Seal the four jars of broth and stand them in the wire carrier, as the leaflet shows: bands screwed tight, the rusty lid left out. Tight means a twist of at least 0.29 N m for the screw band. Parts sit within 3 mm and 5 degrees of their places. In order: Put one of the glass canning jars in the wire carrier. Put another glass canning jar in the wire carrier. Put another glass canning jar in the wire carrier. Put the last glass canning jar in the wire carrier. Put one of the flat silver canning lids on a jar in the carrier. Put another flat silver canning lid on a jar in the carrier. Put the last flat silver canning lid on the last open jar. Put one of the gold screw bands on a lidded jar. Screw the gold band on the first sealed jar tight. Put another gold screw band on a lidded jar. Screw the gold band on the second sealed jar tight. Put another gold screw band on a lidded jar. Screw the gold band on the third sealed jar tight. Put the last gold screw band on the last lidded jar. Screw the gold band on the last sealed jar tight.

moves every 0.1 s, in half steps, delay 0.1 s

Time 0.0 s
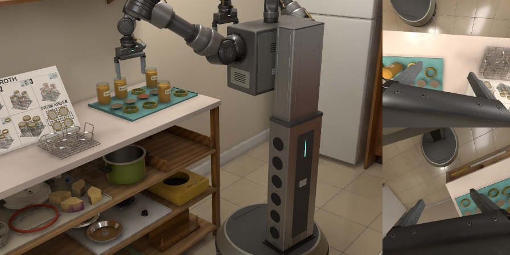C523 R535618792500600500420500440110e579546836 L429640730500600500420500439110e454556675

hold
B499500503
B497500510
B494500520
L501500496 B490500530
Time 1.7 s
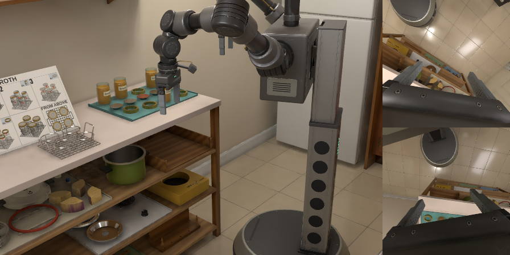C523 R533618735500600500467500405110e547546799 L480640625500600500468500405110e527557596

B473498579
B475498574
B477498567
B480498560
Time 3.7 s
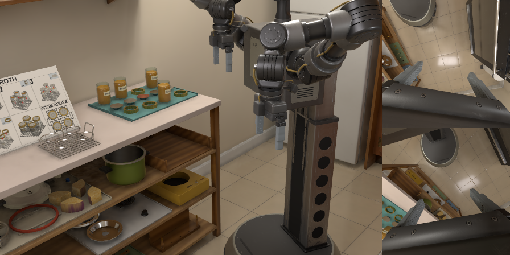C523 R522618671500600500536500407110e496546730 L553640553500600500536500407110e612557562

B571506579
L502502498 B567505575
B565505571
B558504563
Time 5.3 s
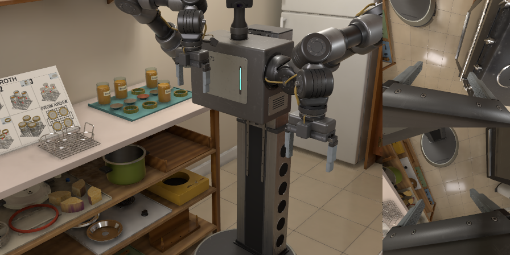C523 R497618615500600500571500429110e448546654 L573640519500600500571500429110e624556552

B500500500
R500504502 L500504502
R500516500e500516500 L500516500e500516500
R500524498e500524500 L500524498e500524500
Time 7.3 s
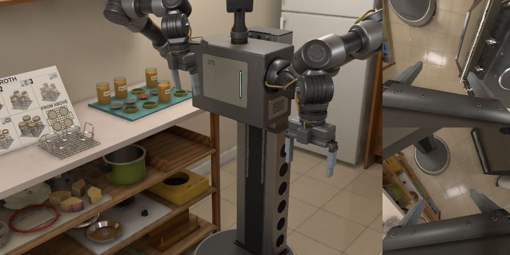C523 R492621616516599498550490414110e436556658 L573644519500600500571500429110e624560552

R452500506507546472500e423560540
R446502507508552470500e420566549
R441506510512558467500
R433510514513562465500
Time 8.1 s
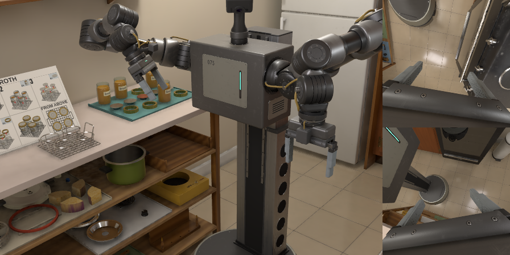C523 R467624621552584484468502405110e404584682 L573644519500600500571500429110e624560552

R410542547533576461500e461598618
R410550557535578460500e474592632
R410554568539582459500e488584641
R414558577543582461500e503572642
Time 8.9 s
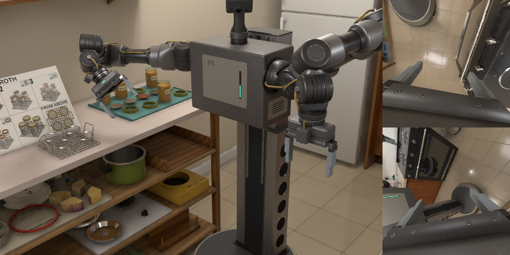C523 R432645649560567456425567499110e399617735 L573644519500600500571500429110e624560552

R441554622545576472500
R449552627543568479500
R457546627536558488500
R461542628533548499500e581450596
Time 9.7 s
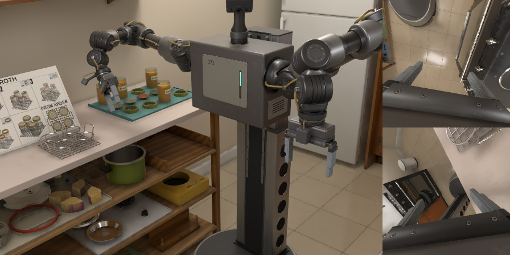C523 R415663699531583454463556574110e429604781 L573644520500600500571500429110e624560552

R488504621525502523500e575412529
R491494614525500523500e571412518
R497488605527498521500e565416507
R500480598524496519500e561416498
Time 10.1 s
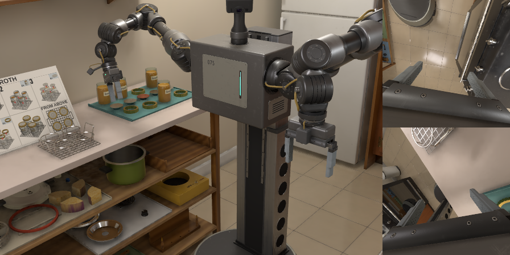C523 R412663723516593468457536583110e444586788 L573644520500600500571500429110e624560552

R504480589524494516500e555422491
R504476581523494514500e550428484
R506476568523494512500e543436481
R506476560520494510500e537442480
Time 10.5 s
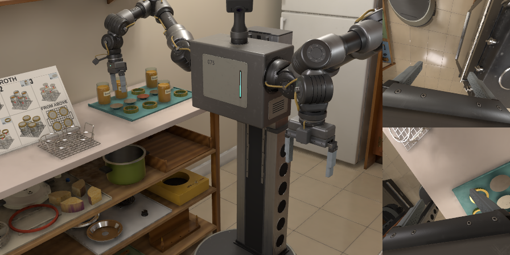C523 R413659740507598484451517585110e456571786 L573644520500600500571500429110e624560552

R507476552518494509500e533450481
R505478544516494507500e527458482
R505482534511496506500e521468483
R503486526509496504500e516474487
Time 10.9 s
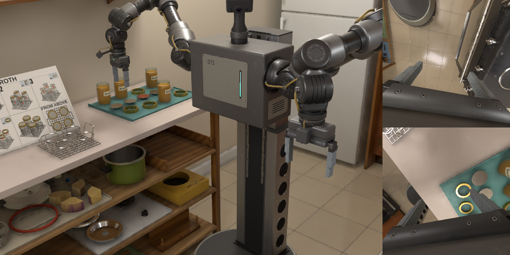C523 R414654750501600496447504585110e463560783 L573644520500600500571500429110e624560552

R502490518507498503500e510482490
Re505492493
R500498502
hold
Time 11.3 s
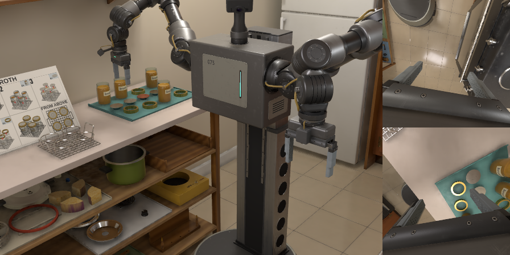C523 R415652753500600500446500584110e465556781 L573644520500600500571500429110e624560552

hold
hold
R491504514500500500497
R479508529500500500489
R463514550
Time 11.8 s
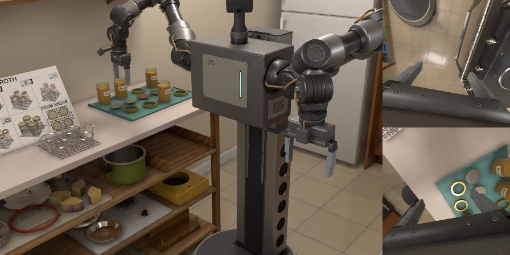C523 R414652754500600500446500584110e465557781 L573644520500600500571500429110e624560552

R453518567500500500491
R443522581
R440524586502500500496
R438524586
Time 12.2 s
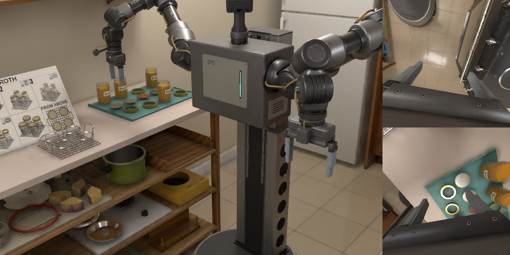C523 R405656766500600499446501584090e461560782 L573644520500600500571500429110e624560552

R438524586
R436522587
R436522587
R440522584
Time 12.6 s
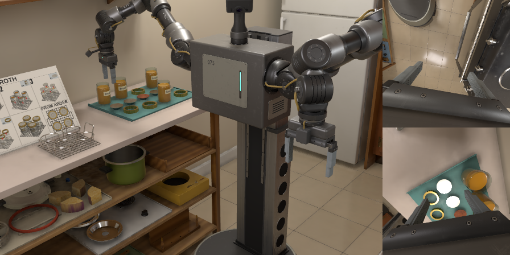C523 R393660783501600500446501584086e451565781 L573644520500600500571500429110e624560552

R448522574
R461516557
R473510538
R488504519
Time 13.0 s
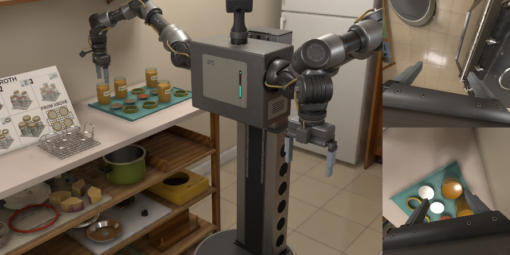C523 R382665798500600500446501584086e440572778 L572644520500600500571500429110e624560552

R495500507
hold
R500500500
hold
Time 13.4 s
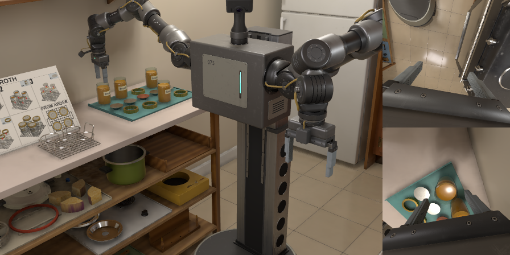C523 R381665801500600500446500584086e438574778 L573644520500600500571500429110e624560552

R500508500
R500520500
R498536498
R498548500
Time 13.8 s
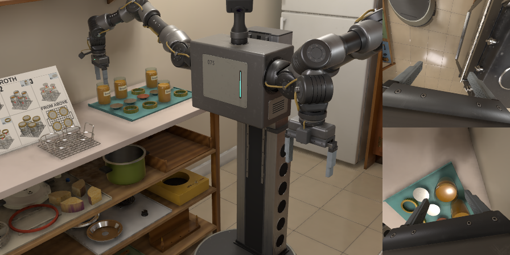C523 R381668801500600500446500584086e438575778 L573644520500600500571500429110e624560552

R498552500
R500554500
R500548500
R502540500
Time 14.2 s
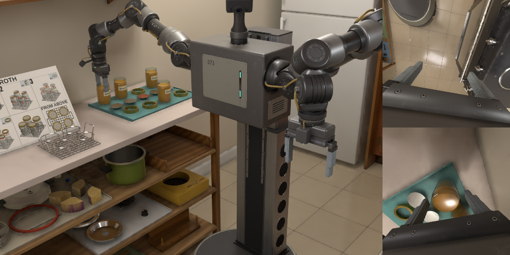C523 R381678801500600500446500584086e436580780 L573644520500600500571500429110e624560552

R500526500
hold
hold
hold
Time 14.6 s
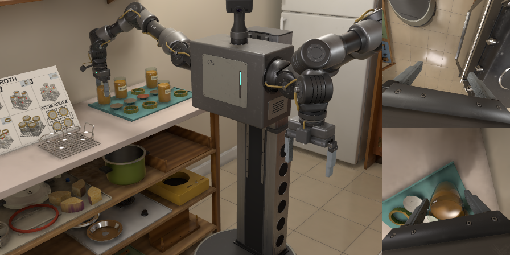C523 R380683801500600500446500584086e435584781 L573644520500600500571500429110e624560552

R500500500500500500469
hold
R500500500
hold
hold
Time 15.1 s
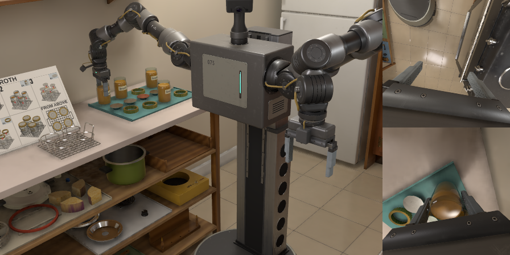C523 R380683801500600500446500584068e435584781 L573644520500600500571500429110e624560552

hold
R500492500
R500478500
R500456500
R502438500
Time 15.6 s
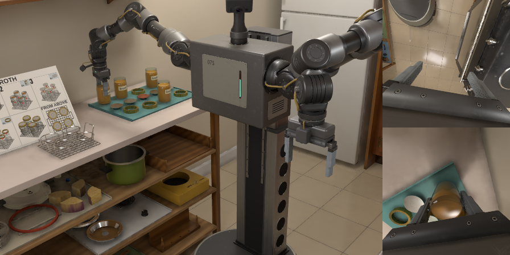C523 R380682801500600500446500584068e435583780 L572644520500600500571500429110e624560552

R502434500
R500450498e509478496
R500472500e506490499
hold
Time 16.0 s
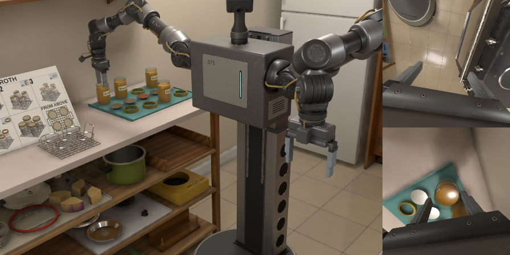C523 R381670801500600501446499584070e437577779 L573644519500600500571500429110e624560552

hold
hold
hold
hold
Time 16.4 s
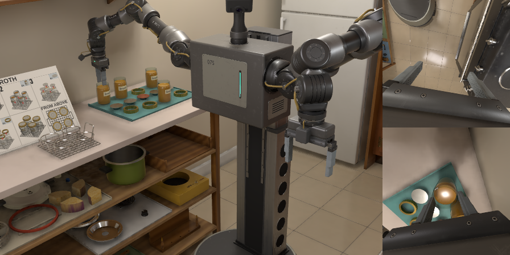C523 R380669801500600500446500584055e437576779 L573644520500600500571500429110e624560552

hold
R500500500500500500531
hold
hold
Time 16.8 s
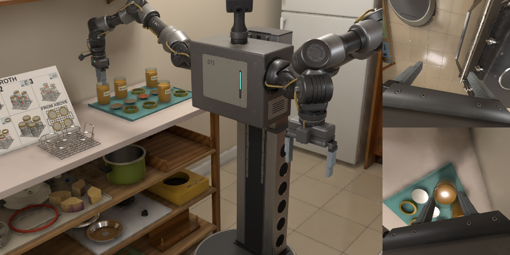C523 R380669801500600500446500584055e437576779 L573644520500600500571500429110e624560552

hold
hold
hold
hold
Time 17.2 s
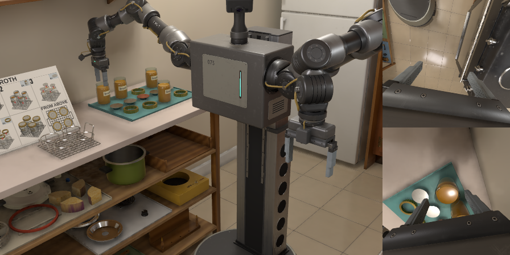C523 R380669801500600500446500584086e437576779 L573644520500600500571500429110e624560552

hold
R500516502
R501534506
R501552506
R501556504
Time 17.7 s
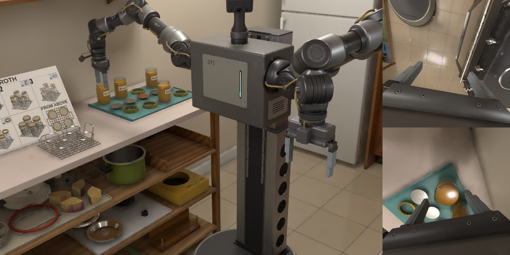C523 R381672801500600500446500584086e437578779 L573644520500600500571500429110e624560552

R500554500
R502544500
R502526500
hold
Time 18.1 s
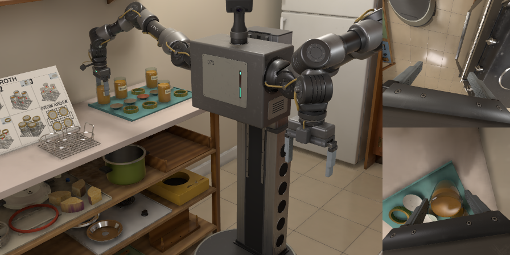C523 R381683802500600500446500584086e435584781 L573644520500600500571500429110e624560552

hold
R500498500500500500469
hold
hold
hold
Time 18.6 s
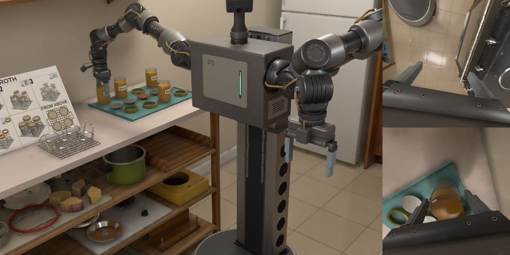C523 R381684802500600500446500584081e435585781 L573644520500600500571500429110e624560552

hold
hold
R500498500
R500486500
R500470500
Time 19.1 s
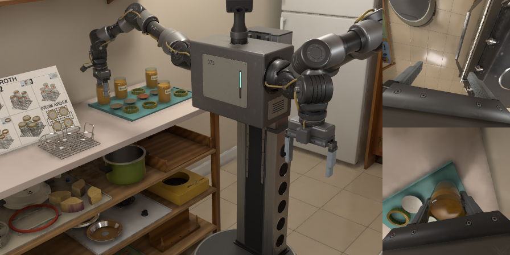C523 R381684802500600500446500584068e435585781 L573644520500600500571500429110e624560552

R500448500
R502432498
R502438498
R502454500
